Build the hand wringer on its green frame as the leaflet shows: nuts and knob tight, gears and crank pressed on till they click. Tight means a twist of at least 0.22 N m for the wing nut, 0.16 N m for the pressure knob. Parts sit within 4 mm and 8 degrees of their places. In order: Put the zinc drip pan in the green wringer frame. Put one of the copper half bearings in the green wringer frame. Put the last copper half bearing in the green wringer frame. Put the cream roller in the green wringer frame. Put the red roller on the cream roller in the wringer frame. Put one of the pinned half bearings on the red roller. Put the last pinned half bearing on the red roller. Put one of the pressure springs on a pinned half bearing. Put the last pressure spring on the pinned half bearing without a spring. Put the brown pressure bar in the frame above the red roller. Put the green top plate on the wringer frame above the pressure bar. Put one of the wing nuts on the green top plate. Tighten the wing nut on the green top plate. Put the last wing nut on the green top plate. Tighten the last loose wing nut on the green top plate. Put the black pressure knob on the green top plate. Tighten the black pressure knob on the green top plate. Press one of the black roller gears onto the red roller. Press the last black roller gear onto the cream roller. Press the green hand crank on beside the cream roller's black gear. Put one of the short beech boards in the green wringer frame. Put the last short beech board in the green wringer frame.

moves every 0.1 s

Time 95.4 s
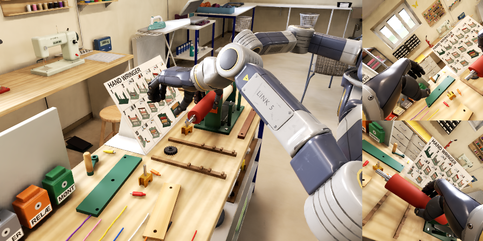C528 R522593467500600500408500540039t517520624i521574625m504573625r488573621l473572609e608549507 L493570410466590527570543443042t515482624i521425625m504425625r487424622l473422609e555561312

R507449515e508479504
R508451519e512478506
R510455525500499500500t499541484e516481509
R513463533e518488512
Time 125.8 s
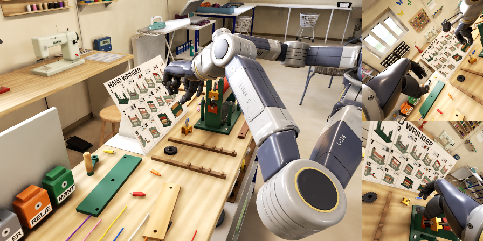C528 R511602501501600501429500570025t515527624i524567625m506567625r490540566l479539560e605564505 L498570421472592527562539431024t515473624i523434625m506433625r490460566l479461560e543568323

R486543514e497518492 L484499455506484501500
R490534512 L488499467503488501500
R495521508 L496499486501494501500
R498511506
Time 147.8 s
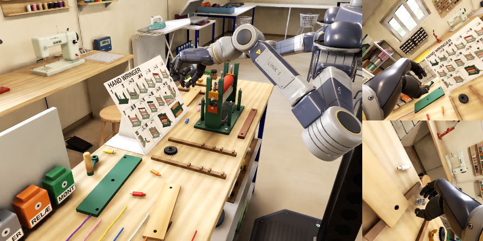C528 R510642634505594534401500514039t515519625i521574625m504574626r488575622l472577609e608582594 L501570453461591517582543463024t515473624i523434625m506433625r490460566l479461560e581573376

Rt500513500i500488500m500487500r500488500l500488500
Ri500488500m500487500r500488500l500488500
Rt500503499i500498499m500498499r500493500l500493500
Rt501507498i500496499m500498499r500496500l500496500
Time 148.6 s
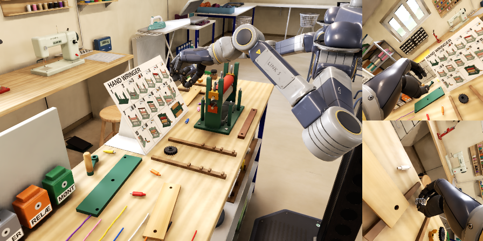C528 R510642634505594534401500514014t516534623i521562625m504563625r488559622l472561609e608582594 L501570453461591517582543463024t515473624i523434625m506433625r490460566l479461560e581573376

Ri499494498m500495498l501497500
Rt500510497i499493498m500494498r500498500
hold
R502498500
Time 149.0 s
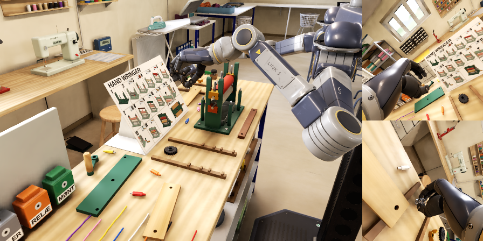C528 R510642634505594534401500513013t515534624i521561625m504563625r488557622l473559609e608582594 L501570453461591517582542463024t515473624i523434625m506433625r490460566l479461560e581573376

R502490500e500493503
R501481500
R501472499
R502469499
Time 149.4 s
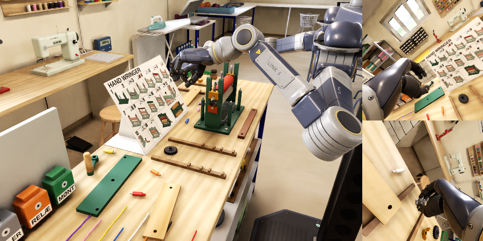C528 R510632634505594534401500513013t515534624i521561625m504562625r488557622l473559609e609579596 L501570453461591517582542463024t515473624i523434625m506433625r490460566l479461560e581573376

R502479500
R502493500
hold
hold
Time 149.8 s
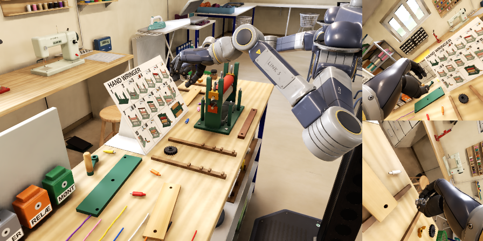C528 R510629634505594534401500514013t515534624i521561625m504562625r488557622l473559609e610577598 L501570453461591517582542463024t515473624i523434625m506433625r490460566l479461560e581573376

R501499499
hold
R501499499
R500499499
hold
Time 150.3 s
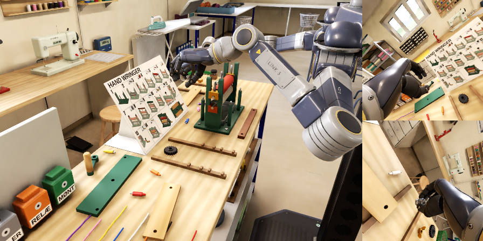C528 R510629634505594534401500514013t515534624i521561625m504562625r488557622l473559609e609577597 L501570453461591517582543463024t515473624i523434625m506433625r490460566l479461560e581573376

hold
hold
R506485481500494500500
R510472462500489500500e520497515
R513468456500487500500e519493515
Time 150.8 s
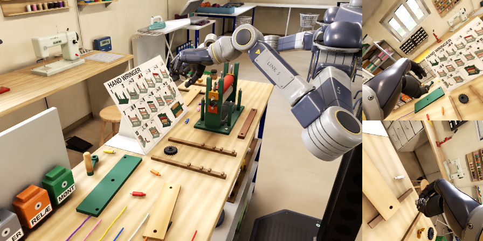C528 R511623626502594534400500505013t515534624i521561625m504562625r488557622l473559609e614576601 L501570453461591517582542463024t515473624i523434625m506433625r490460566l479461560e581573376

R512468456499487499500e515493510
R511468456499487499500
R510468456499486499500
R511469457499486499500
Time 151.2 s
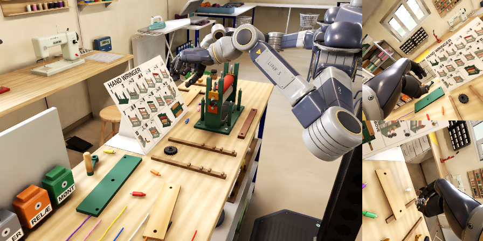C528 R515609607495594534401500485013t515534624i521561625m504562625r488557622l473559609e619573605 L501570453461591517582543463024t515473624i523434625m506433625r490460566l479461560e581573376

R511468457500487499500
R511468457500487500500e498486502
R511468456499486500500
R512470455499486499500
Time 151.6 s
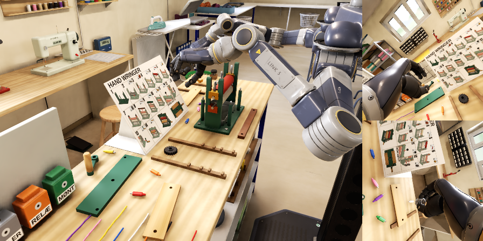C528 R520595587488594532406500465013t515534624i521561625m504562625r488557622l473559609e620568606 L501570452461591517582543463024t515473624i523434625m506433625r490460566l479461560e581573376

R511473454499486499500
R511477453500486499500
R512480451500485500500e488489495
R513484450499484500500e489491495
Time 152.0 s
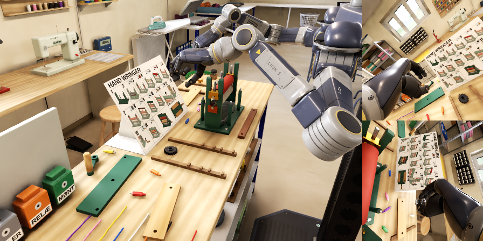C528 R524585566482594528417501445013t515534624i521561625m504562625r488557622l473559609e615564604 L501570452461591517582542463024t515473624i523434625m506433625r490460566l479461560e581573376

R513488449499484499500
R512490449499484499500
R512491449499484500500
R512491449500484500500e482495487
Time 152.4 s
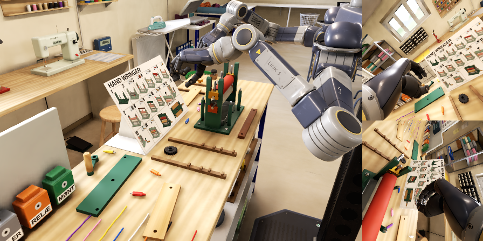C528 R529580543476595522433501426013t515534624i521561625m504562625r488557622l473559609e608562600 L501570452461591517582543463024t515473624i523434625m506433625r490460566l479461560e581573376

R513491450500484500500t499510497e481492486
R513491450499485500500e479494482
R512493452499485499500e480496482
R510501462499488500500e485500485
